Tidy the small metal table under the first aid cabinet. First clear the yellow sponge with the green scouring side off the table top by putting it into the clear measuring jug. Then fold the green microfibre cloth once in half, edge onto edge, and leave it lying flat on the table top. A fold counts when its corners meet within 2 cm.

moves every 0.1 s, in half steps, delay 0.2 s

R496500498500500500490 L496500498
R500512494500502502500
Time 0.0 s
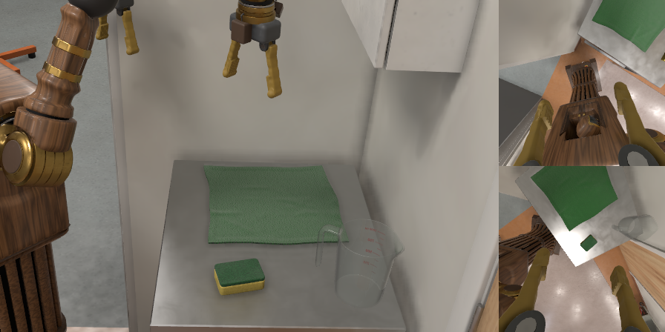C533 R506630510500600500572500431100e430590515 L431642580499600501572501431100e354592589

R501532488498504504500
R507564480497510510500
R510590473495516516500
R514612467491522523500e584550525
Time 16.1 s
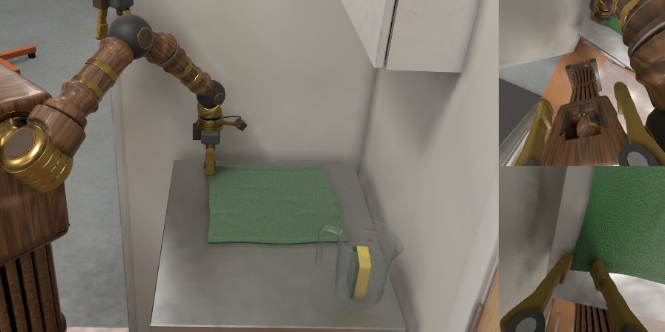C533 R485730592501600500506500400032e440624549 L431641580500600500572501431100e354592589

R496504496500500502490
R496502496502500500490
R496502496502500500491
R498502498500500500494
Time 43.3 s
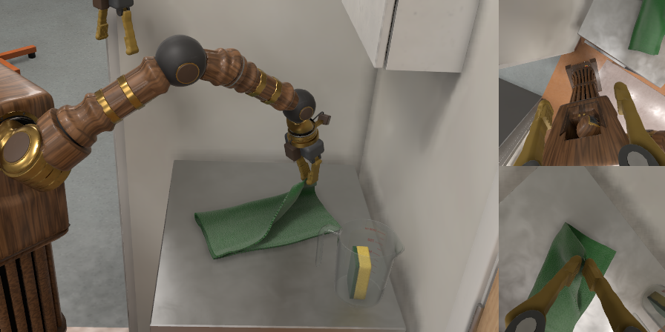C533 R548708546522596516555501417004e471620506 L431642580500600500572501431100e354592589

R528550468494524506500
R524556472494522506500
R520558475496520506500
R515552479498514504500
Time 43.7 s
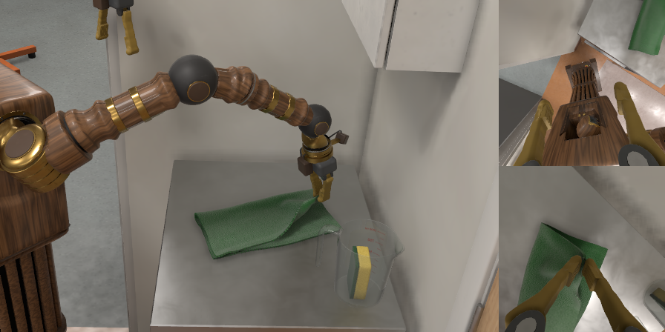C533 R555719541518598509541501409004e476631508 L431642580500600500572501431100e354592589

R509540483498510502500
R503522488
hold
R494500494500502498500
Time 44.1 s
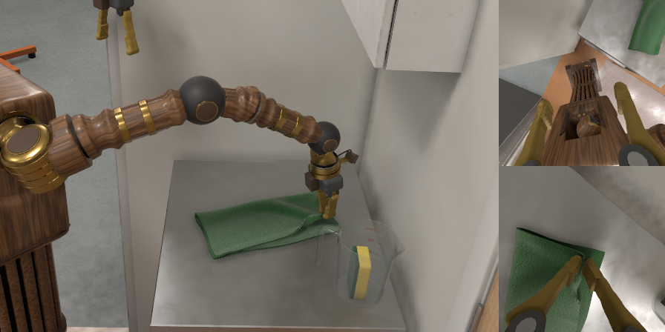C533 R558726539517598507536500407004e479640510 L431642580500600500572501431100e354592589

R492498495
hold
hold
hold
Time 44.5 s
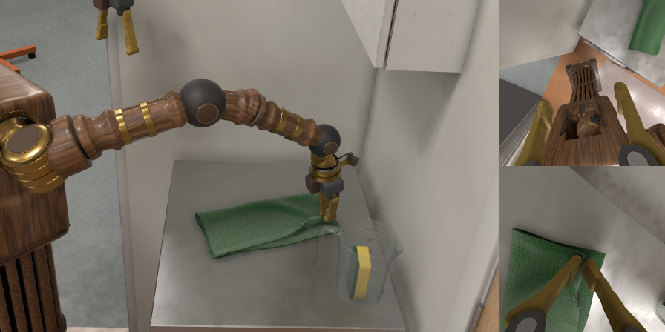C533 R558726538517598507536500407004e479640510 L431642580500600500572501431100e354592589

R492496495500500500528
hold
hold
hold
hold
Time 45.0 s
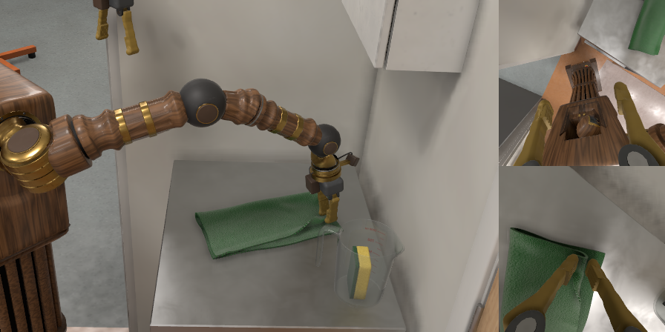C533 R558726538517598507536500407031e479640509 L431642580499600500572501431100e354592589

hold
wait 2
R492474497500500500540
R492448495500500500540
R482414493500500498540
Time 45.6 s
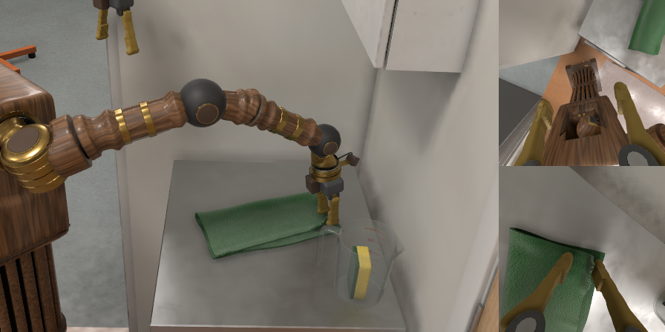C533 R558725538517598507536500407035e479640509 L431642580499600500572501431100e354592589

R467396486500500500500
R438396478498500502500
R414408468496500506500
R393430461497500508500
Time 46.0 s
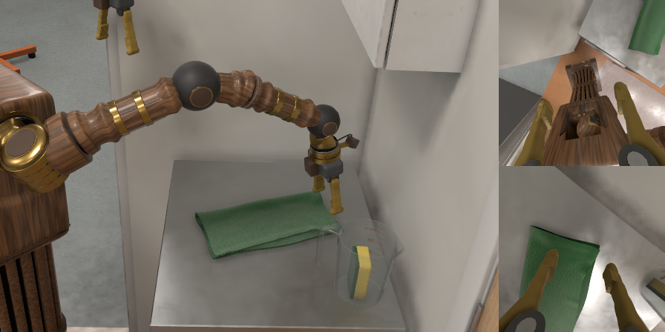C533 R551707536517598507536500407075e474626506 L431642580499600500572501431100e354592589

R381446458495500510500
R375456454495500512500
R371458454493500514500
R371458452493500514500
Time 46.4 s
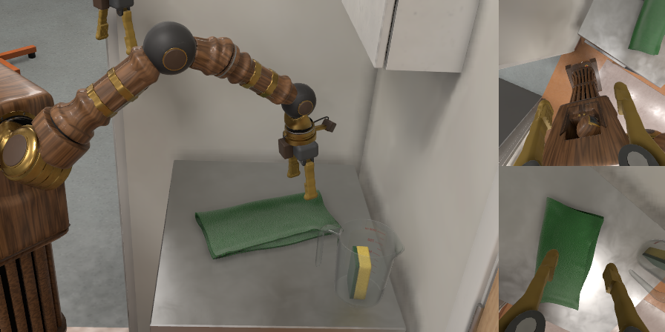C533 R534699530512599505536500407075e462606500 L431642580499600500572501431100e354592589

R373460454493500514500
R377460456495500512500
R385464457495500510500
R405470464497500508500
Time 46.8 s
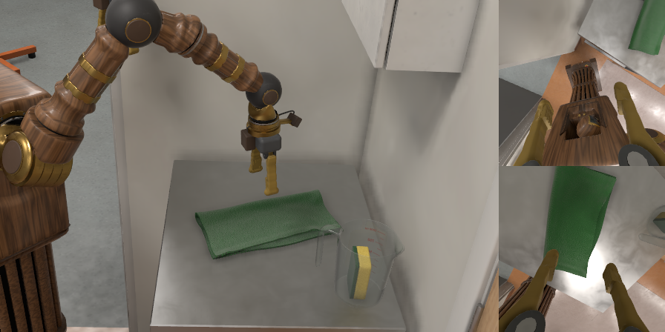C533 R511692523505600502536500407075e447594494 L431642580499600500572501431100e354592589

R430478473496500506500
R459486485
hold
hold
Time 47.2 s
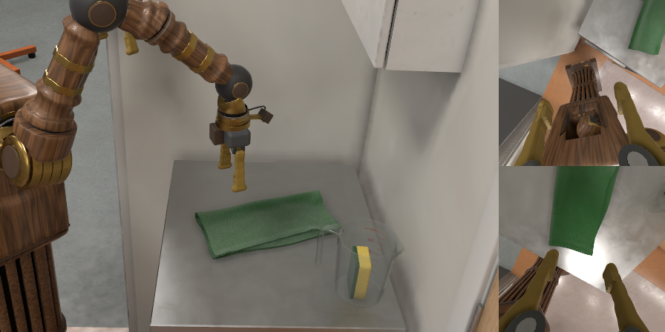C533 R498687518502600501536500407075e436588490 L431642580499600500572501431100e354592589

hold
hold
hold
hold
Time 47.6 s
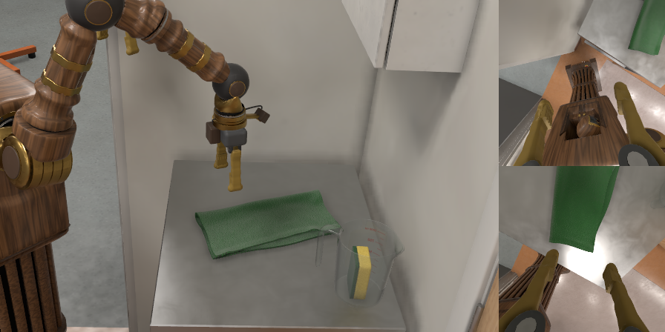C533 R497687518501600500536500407075e436588490 L431642580499600500572501431100e354592589

hold
hold
hold
hold
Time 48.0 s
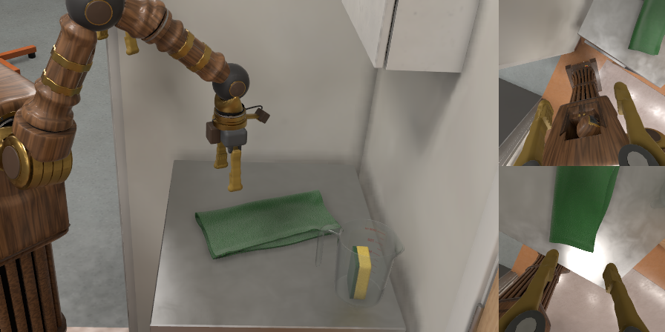C533 R497687518501600500536500407075e436588490 L431642580500600500572501431100e354592589

hold
hold
hold
hold
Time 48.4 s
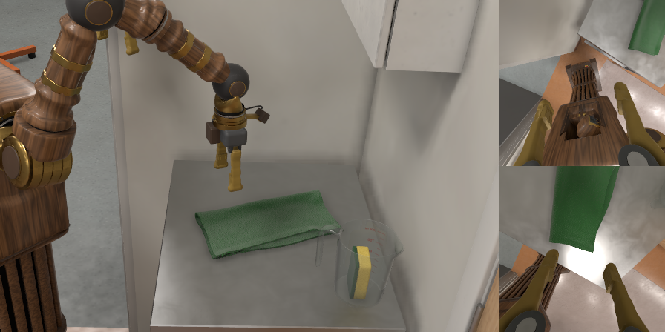C533 R497687518501600500536500407075e436588490 L431642580500600500572501431100e354592589

done
